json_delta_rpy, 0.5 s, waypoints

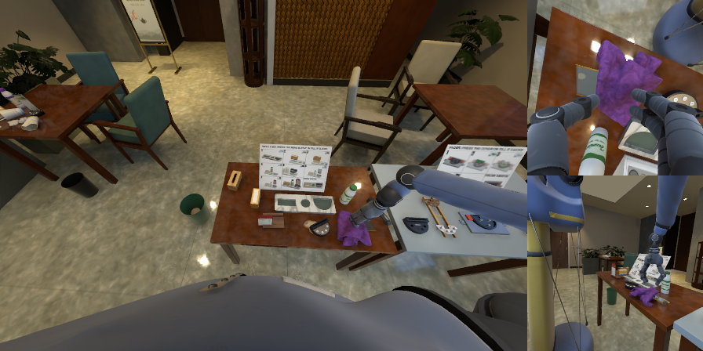R 521 -478 875, 0 -1 -100, -33 94 -1, 51, tips 0 -37 176, 15 36 178, -15 36 178. Base. Camera 128 -4 1742, 60 5 -80, 8 -100 -1

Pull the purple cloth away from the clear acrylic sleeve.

{"arm": {"position": {"x": -53.6, "y": 69.9, "z": 25.1}, "rotation": {"roll": -0.2, "pitch": 0.4, "yaw": -12.7}, "thumb": {"thumb_x": 0.0, "thumb_y": 0.1, "thumb_z": -0.1}, "index": {"index_x": 0.0, "index_y": 0.0, "index_z": -0.2}, "middle": {"middle_x": 0.0, "middle_y": -0.2, "middle_z": -0.1}}}
